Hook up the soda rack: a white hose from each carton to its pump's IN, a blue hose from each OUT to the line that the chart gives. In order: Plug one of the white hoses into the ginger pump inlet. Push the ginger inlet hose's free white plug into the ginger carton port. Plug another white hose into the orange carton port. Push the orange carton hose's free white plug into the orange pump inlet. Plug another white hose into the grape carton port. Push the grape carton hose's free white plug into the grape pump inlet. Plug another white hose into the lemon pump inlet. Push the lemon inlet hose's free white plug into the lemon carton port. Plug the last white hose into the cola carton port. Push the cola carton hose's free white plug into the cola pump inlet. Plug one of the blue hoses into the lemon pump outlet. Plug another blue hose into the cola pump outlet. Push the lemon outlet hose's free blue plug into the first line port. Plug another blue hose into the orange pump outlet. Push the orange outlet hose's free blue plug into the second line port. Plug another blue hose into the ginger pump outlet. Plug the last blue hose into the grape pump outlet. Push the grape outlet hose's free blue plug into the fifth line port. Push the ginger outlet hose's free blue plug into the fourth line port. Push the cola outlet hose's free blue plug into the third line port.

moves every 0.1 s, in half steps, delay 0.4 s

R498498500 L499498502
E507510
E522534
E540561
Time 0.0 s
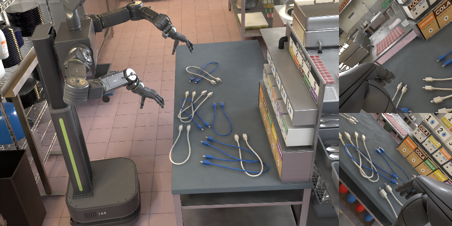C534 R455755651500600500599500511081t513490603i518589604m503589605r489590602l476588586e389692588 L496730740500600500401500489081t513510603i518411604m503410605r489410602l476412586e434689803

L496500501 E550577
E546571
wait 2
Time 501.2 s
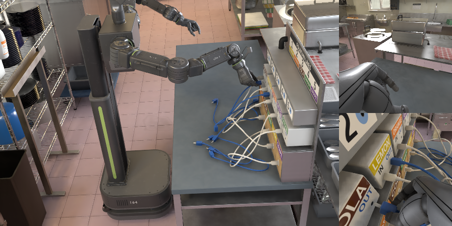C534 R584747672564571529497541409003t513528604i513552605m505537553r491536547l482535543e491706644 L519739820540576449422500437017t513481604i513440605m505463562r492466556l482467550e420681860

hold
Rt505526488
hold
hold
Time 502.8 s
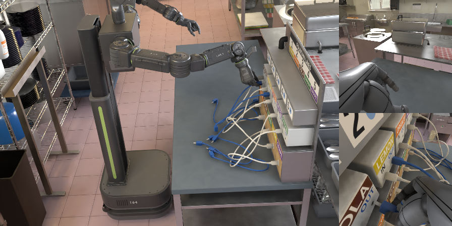C534 R585747672557576530494541409004t515528604i513552605m505537553r491536547l482535543e493702648 L519739820540576449422500437017t513481604i513440605m505463562r492466556l482467550e420681860

hold
R498500500t502526488
R498500502
R500500502e505490509
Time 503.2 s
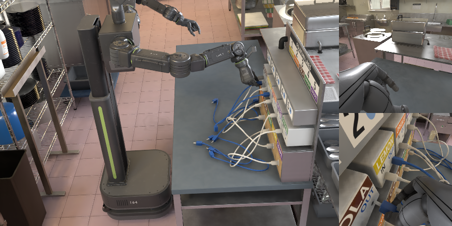C534 R585747672557576530494540409004t515528604i513552605m505537553r491536547l482535543e493702648 L519739820540576450422500437017t513481604i513440605m505463562r492466556l482467550e420681860

R502500502
Re505484509
R500500500
R502498500e505486509
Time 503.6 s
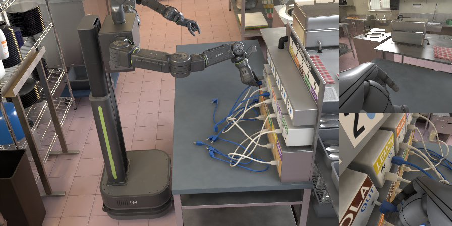C534 R585747672557576530494541409004t515528604i513552605m505537553r491536547l482535543e493703648 L519739820540576450422500437017t513481604i513440605m505463562r492466556l482467550e420681860

R502498498
R504498498
R504500496
hold
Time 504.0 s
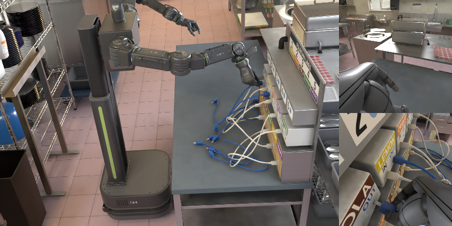C534 R585747672557576530494541409003t514528604i513552605m505537553r491536547l482535543e493700649 L519739820540576449422500437017t513481604i513440605m505463562r492466556l482467550e420681860

hold
R498498500
hold
hold
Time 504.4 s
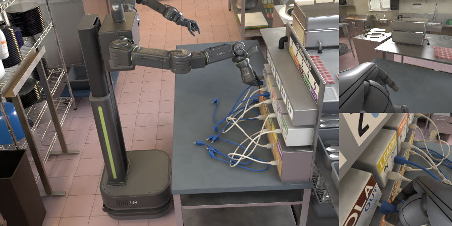C534 R586747672557576530494541409003t514528604i513552605m505537553r491536547l482535543e494699650 L519739820540576449422500437017t513481604i513440605m505463562r492466556l482467550e420681860

hold
R498498498
hold
R498498498500500498500
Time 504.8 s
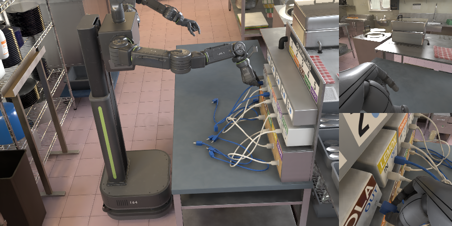C534 R586747672557576530494540409003t513528604i513552605m505537553r491536547l482535543e494699650 L519739820540576449422500437017t513481604i513440605m505463562r492466556l482467550e420681860

R498496498499502494500
R498496498499504490500
R498494496501506488500
R498494496500506486500
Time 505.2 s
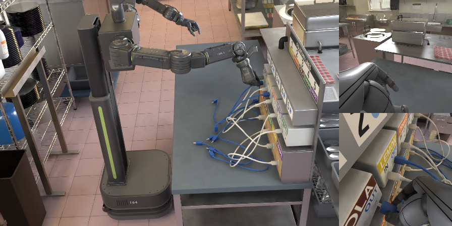C534 R586747672557576530494541409003t513528604i513552605m505537553r491536547l482535543e494699650 L519739820540576449422500437017t513481604i513440605m505463562r492466556l482467550e420681860

R497494494500506486500
R496496496498506486500
R496496496498506486500
R498498498498506486500
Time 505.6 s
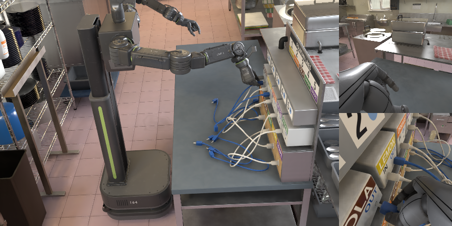C534 R586747672561574529494540409003t513528604i513552605m505537553r491536547l482535543e493699649 L519739820540576449422500437017t513481604i513440605m505463562r492466556l482467550e420681860

R498498498500506486500
R498500498501506488500
hold
hold
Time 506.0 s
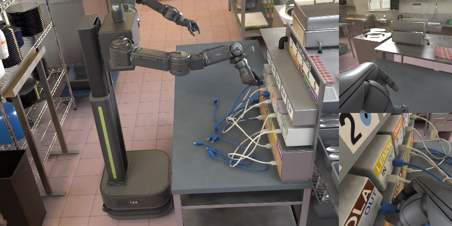C534 R586746672567570526494540409003t513528604i513552605m505537553r491536547l482535543e492700647 L519739820540576449422500437017t513481604i513440605m505463562r492466556l482467550e420681860

R498500498
hold
hold
hold
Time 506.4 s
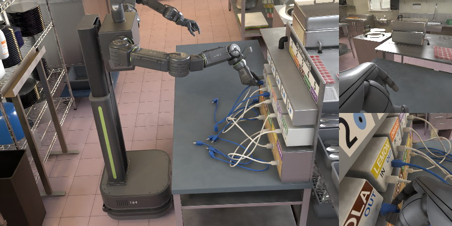C534 R586746672572565524494541409003t512528604i513552605m505537553r491536547l482535543e492701646 L519739820540576450422500437017t513481604i513440605m505463562r492466556l482467550e420681860

R500498500
R504498502
R506498501500500498500
R506496503
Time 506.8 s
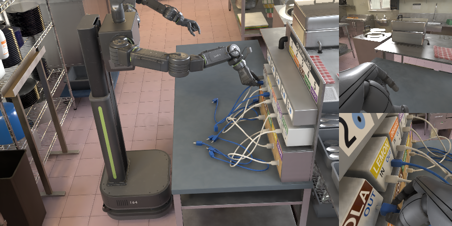C534 R586746672572565524494541409003t512528604i513552605m505537553r491536547l482535543e491701645 L519739820540576449422500437017t513481604i513440605m505463562r492466556l482467550e420681860

R508496503t506525489
R508496501
R508498501
hold
hold
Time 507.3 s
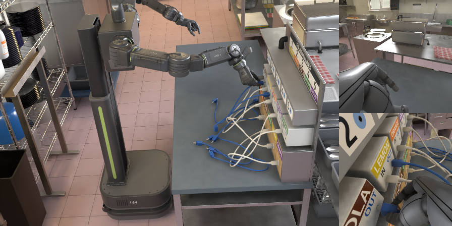C534 R587746672573565524493541409003t512529604i513552605m505537553r491536547l482535543e492701646 L519739820541576450422500437017t513481604i513440605m505463562r492466556l482467550e420681860

hold
R506498501
R508496503
R510496503
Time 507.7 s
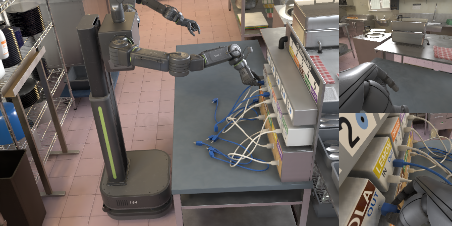C534 R587746672573565523493541409003t512529604i513552605m505537553r491536547l482535543e492701647 L519739820541576450422500437017t513481604i513440605m505463562r492466556l482467550e420681861

R513496505
Rt507525489
hold
hold
hold
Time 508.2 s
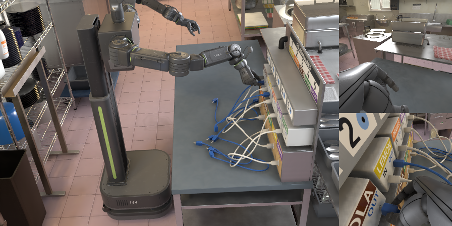C534 R588746672573565523493541409003t512529604i513552605m505537553r491536547l482535543e492701648 L519738819541576450422500437017t513481604i513440605m505463562r492466556l482467550e420681861

R510498503
R514498502
hold
R512498503t508524489
hold
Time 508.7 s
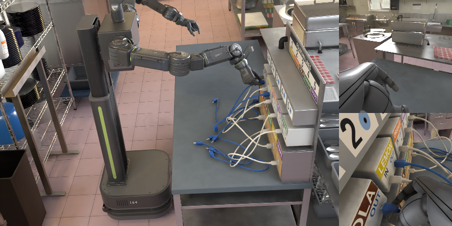C534 R588746672573565523493541409003t511529604i513552605m505537553r491536547l482535543e493701648 L519738819541576450422500437017t513481604i513440605m505463562r492466556l482467550e420681861

hold
hold
R500500502
R496500500
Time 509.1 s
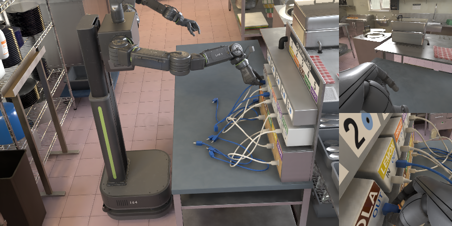C534 R590746672573565523493540409003t512529604i513553605m505537553r491536547l482535543e493701649 L519739819541576450422500437017t513481604i513440605m505463562r492466556l482467550e420681861

R490502499
R486502498
hold
hold
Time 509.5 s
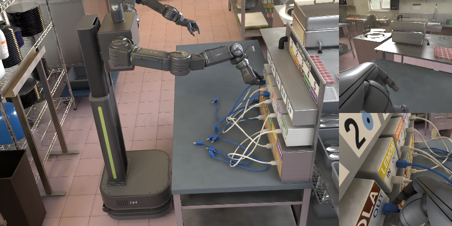C534 R590745672573565523493540409003t512529604i513553605m505537553r491536547l482535543e493701649 L519738819541576450422500437017t513481604i513440605m505463562r492466556l482467550e420681861

R490498499
hold
hold
hold
